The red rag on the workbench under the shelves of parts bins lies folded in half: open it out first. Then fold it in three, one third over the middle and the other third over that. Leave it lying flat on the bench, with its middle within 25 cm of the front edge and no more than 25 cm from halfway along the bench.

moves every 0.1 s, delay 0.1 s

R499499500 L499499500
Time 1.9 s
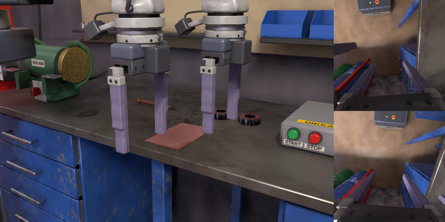C517 R490551367500600500558500582080e466488375 L522551386500600500558500581080e501488400

L498499506500498500500
L496499514500494500496
L494499523500490500500
L493498529500488500497
L493499533500487500500
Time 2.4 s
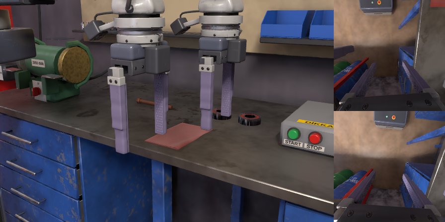C517 R490551367500600500558500582080e466488375 L520551392500600500550500587073e500488404

L493499536500486500496
L492499538500485500500
L491499540500484500497
L489499542500483500500
L489499545500482500496
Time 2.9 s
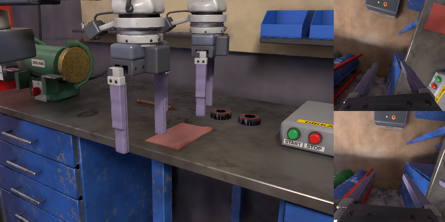C517 R490551367500600500558500582080e466488375 L517551411500600500526500597066e495488421

L490499545500482500500
L491499546501481500496
L491499547501481500500
L490499548500481500496
L489499549500480500500
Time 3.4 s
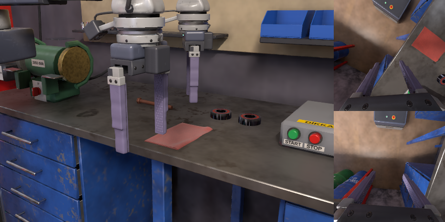C517 R490551367500600500558500582080e466488375 L512551434500600500494500600054e489488441

L490499545500482500500
L493499528501489500500
hold
hold
L500499499
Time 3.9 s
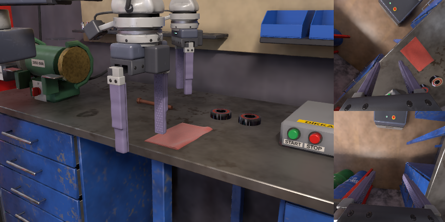C517 R489551367500600500558500582080e466488375 L509551448500600500473500596054e485488456

hold
hold
hold
L499499500
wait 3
R499503500e500504500 L499503500e499504501
R499509500e500510500 L499509500e499510501
R499517500e500518500 L499517500e499518501
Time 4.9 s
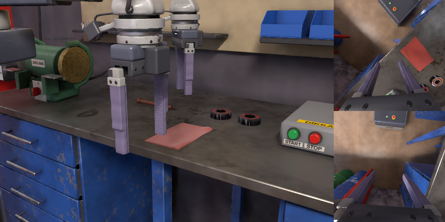C517 R489552367500600500558500582080e466488375 L509552448500600500474500596054e485488456

R499523500e500522500 L499523500e499522500
R499528500e500524500 L499528500e499524500
R499530500e500524500 L499529500e499524500
R500529500e500523500 L499529500e499523500
R500528500e500523500 L499528500e499523500
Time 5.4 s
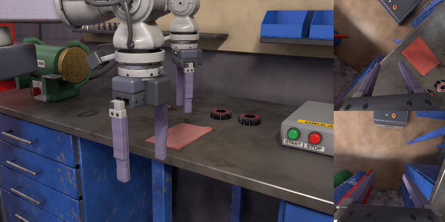C517 R489563367500600500558500582080e465499375 L509563448500600500474500596054e485499456

R499529500e500524500 L499529500e499524500
R499529500e499524500 L499529500e499524500
R499529500e500524500 L499529500e499524500
R499529499e500524500 L500529500e500524500
R499530500e500524500 L500530500e500524500
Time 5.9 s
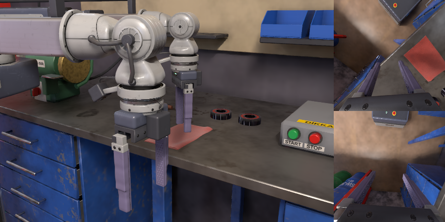C517 R489576368500600500558500582080e466512375 L509576448500600500474500596054e485512456

R499529500e500524500 L499529500e499524500
R499525500e500524500 L499525500e499524500
R499518500e500519500 L499518500e499519500
R500509500
hold
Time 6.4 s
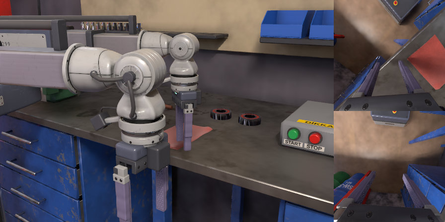C517 R489587367500600500558500582080e465524375 L509587448500600500474500596054e485524456

L499498500
hold
hold
hold
L499499505500497499503
L498499510500495499500
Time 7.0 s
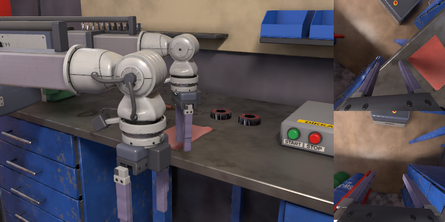C517 R490587368500600500558500582080e466524375 L509587449500600500474500596054e485524456

L496499514500494500500
L496499516500494500496
L495499518500493500500
L495499520500492500492
L495499520500492500500
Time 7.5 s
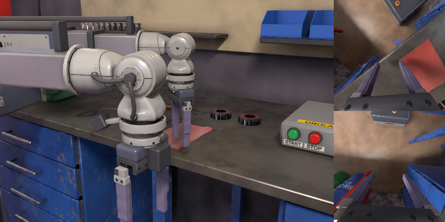C517 R490587368500600500558500582080e466524375 L507587456500600500463500593057e483524462

L495499521500491500494
L494499523500491500500
L494499524500490500500
L495499525500490500500
L495499525500490500496
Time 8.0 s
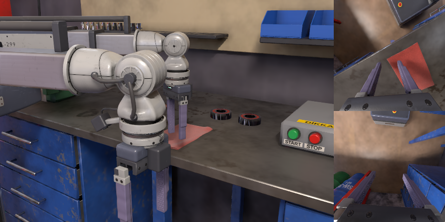C517 R490587368500600500558500582080e466524375 L505587469500600499447500585047e480524474

L495499525500490500500
L495499525500490500500
R499499499 L495499525501490500500
L495499524501491500497
L495499523500491500500
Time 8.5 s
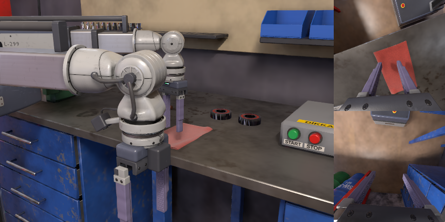C517 R489587367500600500558500582080e466524375 L503587481500600500434500575040e478524482

R499499500 L495499523500491500500
L495499521500491500500
L496499519501492500497
L496499517501493500500
L496499516500493500500
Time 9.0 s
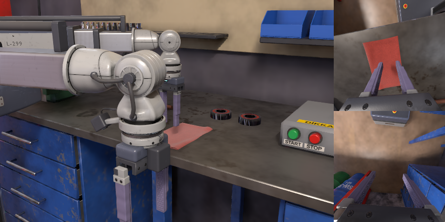C517 R489587367500600500558500582080e466524375 L501587492500600500423500564037e475524491

L496499515500494500500
L497499513500495500500
L498499507
hold
hold
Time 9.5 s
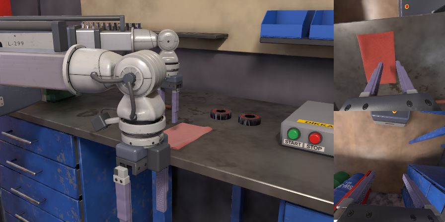C517 R489587367500600500558500582080e466524375 L499587498500600499418500558037e474524497

hold
hold
L502499501
L504499501
hold
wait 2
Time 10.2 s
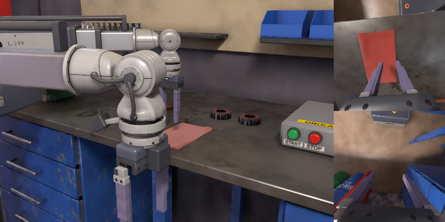C517 R489587367500600500558500582080e466524375 L500587498500600500419500558037e475524497

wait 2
R499501500 L499501500
R499508500e500509500 L499508500e499509500
R500515500e500516500 L499515500e499516500
R500519499e500520500 L500519500e499520500
R500516499e500517500 L500515500e499517500
L500508500
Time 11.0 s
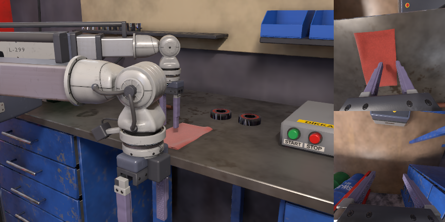C517 R490592368500600500558500582080e466529375 L500592498500600500419500558037e475529497

R499501500 L499501499
hold
hold
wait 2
R499500500 L499500500
R499501500 L499501500
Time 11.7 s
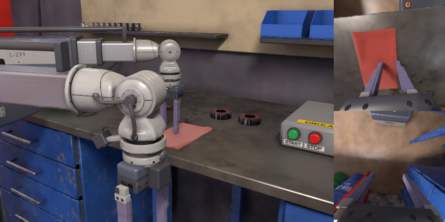C517 R489594367500600500558500582080e466532375 L500595498500600500419500558037e475532497

R499502500 L499502500
R500503499 L500503500
R500503499 L500503500
R499503499 L500503500
R499503500 L499503500
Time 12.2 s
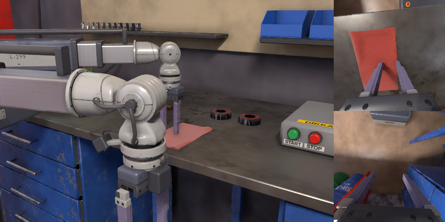C517 R490596367500600500558500582080e466533375 L501596498500600500419500558037e475533497

R499502500
R500498500 L500498500
R501498500
L500499500500500500497
hold
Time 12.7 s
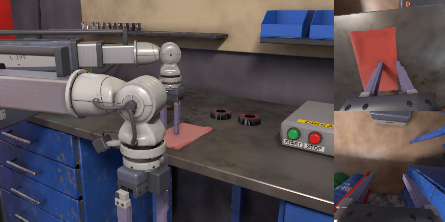C517 R490596367500600500558500582080e466534375 L501597498500600500419500558037e476534497

L499499499
L499499499499500500509
hold
hold
hold
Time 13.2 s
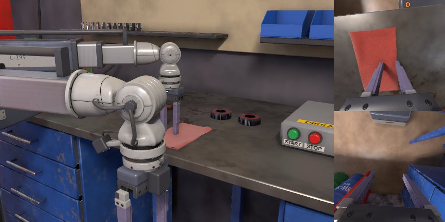C517 R489596367500600500558500582080e466534375 L500597498499600499419500558034e476534497

hold
L500499499500500499497
L501499499500500499493
hold
L501499498500500500490
L501499498
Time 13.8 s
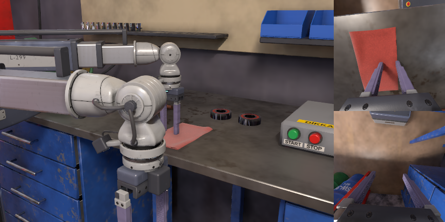C517 R489596367500600500558500582080e466534375 L501596498500600499419500558036e476534497

L502499498500500500495
L502499498
L502499498
hold
hold
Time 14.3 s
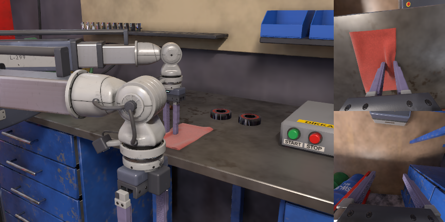C517 R489596367500600500558500582080e466534375 L502596497500600500419500558022e477534497

hold
L499499500500500500504
L499499501500500500508
L498499501
L497499501500500500511
L497499501
L498499501500500500505
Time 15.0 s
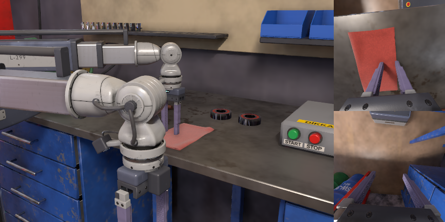C517 R489596367500600500558500582080e466534375 L501596497500600500419500558033e476534497

L498499501
L498499501
L498499501
hold
hold
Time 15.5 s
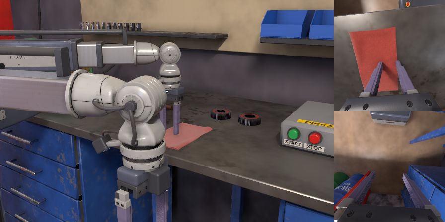C517 R489596367500600500558500582080e466534375 L500597498500600500419500558037e476534497

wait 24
L499498500
hold
R499498500
hold
hold
hold
hold
hold
hold
hold
hold
hold
hold
hold
hold
hold
R500498499 L500498499
hold
hold
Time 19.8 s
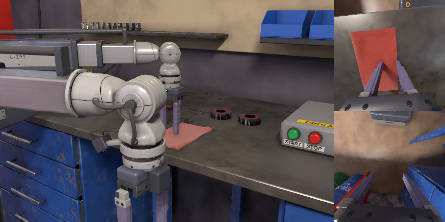C517 R489596367500600500558500582080e466533375 L500596498500600499419500558038e475533497

R499499500 L499499500
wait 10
L498499500500500499504
L498499501499500499508
L497499502499500498500
L497499502499500498513
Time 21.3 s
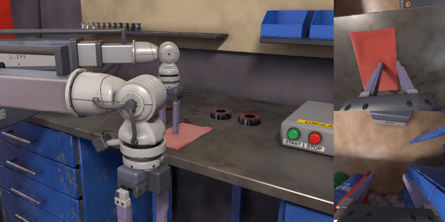C517 R489596367500600500558500582080e466533375 L500596498501600499419501558038e475533498

L497499501
L498499501499500499500
hold
hold
hold
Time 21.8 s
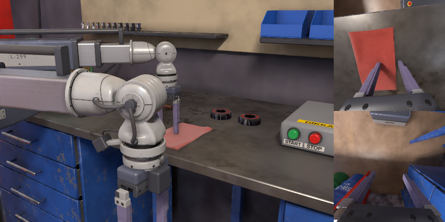C517 R489596367500600500558500582080e466533375 L499596499503600497419504558051e472533499

hold
R499500500 L499500500
R499501500 L499501500
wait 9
L500499499500500500496
L501499499500500500493
L501499499
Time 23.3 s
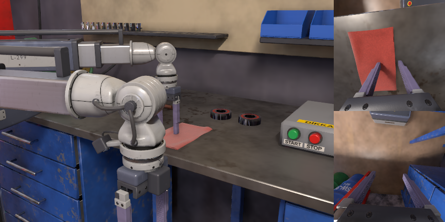C517 R489597367500600500558500582080e465534375 L499597499503600497419504558051e472534499

L501499499500500500490
L501499498
L501499498500500500495
hold
L500499499500500500496
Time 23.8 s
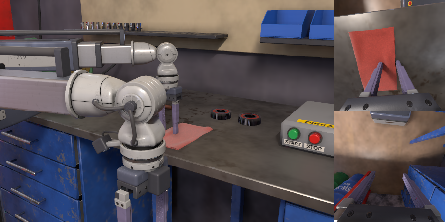C517 R489597367500600500558500582080e465534375 L500597498502600497419504558038e473534499

L501499498
hold
hold
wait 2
R500497499 L500497500
R500496499 L500495500
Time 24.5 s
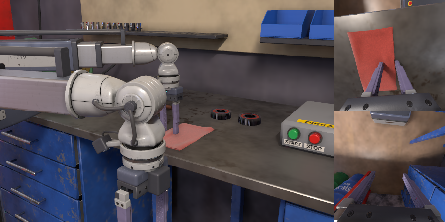C517 R489597367500600500558500582080e465534375 L501597498502600497419503558034e474534498

R499496500
R499498500
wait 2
L499498499
hold
L499498499501500500505
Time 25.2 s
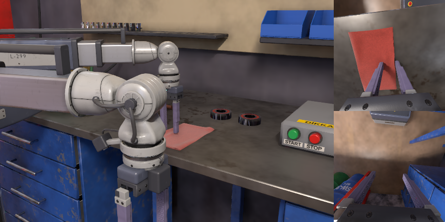C517 R489596367500600500558500582080e466533375 L501596498502600497419503558034e474533498

hold
L500498499501500501510
L501498499501500502500
L501498499502500502514
L501498499502500502500
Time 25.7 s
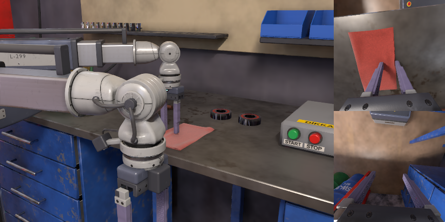C517 R489596367500600500558500582080e466533375 L501596498501600499419501558034e475533497

L500498499501500502500
hold
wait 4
L500499500
R499501500 L500500500
R499502500 L499502500
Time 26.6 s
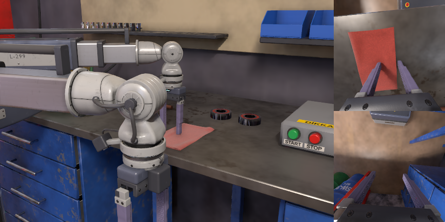C517 R489596367500600500558500582080e466533375 L501596497498600500419499558048e477533496

R499503500 L499503500
R500502499 L499502499
R500499500 L499499500
hold
hold
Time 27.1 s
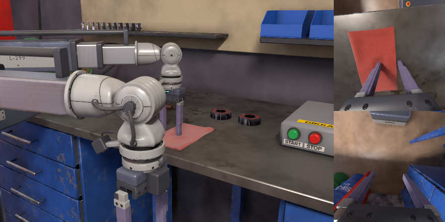C517 R489597367500600500558500582080e466534375 L501597498500600500418500558048e477534497

hold
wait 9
R499498499 L499498500
hold
hold
hold
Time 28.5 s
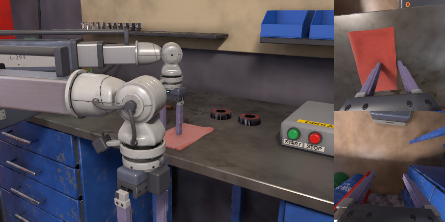C517 R489596367500600500558500582080e465534375 L501596498499600500419499558048e477534497

L500499499500500500497
L501499499501500501494
L502499499
L502499498501500501491
hold
L501499498500500500496
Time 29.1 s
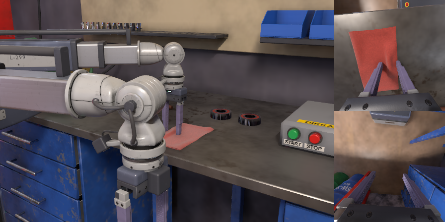C517 R489596367500600500558500582080e465534375 L502596497497600501419497558039e478534496

hold
L501499498500500500497
L501499498
hold
L500499499
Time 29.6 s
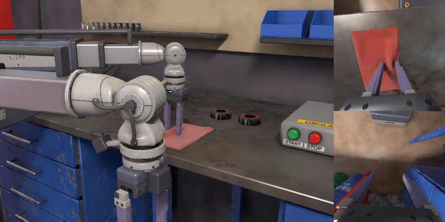C517 R489596367500600500558500582080e465534375 L503596496497600501419497558032e479534495

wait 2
L500499499500500500496
L501499499500500500490
L502499498500500500490
L501499498500500500490
L501499498
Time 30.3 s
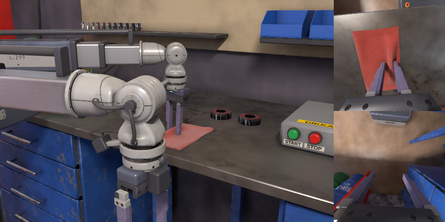C517 R489596367500600500558500582080e465534375 L504596496497600501419497558022e480534495

L501499499501500501497
L502499499
L502499499501500501497
L501499498
L501499498500500500497
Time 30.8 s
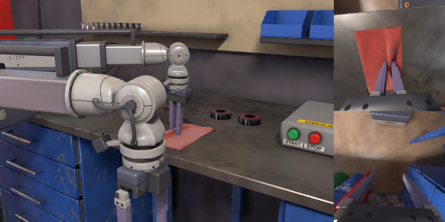C517 R489596367500600500558500582080e465534375 L505596495496600502419495558011e482534494

L501499498500500500500
L501499499501500501497
L501499499
L501499498
hold
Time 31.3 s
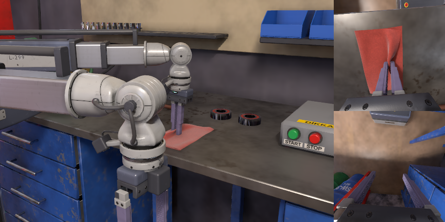C517 R489596367500600500558500582080e465534375 L506596495495600503419494558007e484534493

L500499499
hold
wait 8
R499497500 L499497500
R499492500e500493500 L499492500e500493500
R500487500e500488500 L499487500e500488500
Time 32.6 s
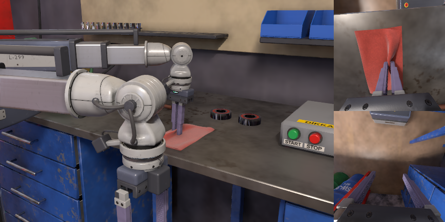C517 R489595367500600500558500582080e465533375 L506595494495600503419494558007e484533492

R500487500e500488500 L499487499e501488500
L499492499
hold
L500499500
hold
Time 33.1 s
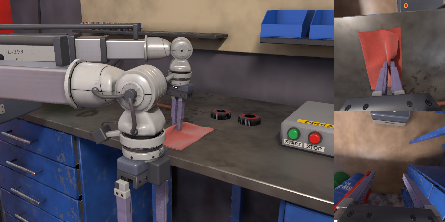C517 R489592367500600500558500582080e466530375 L506592494495600503419494558007e484530492

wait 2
L500498499502500503500
L501497499504500505500
L503496498505500507500
L503496498505500507500
L503495498505500507500
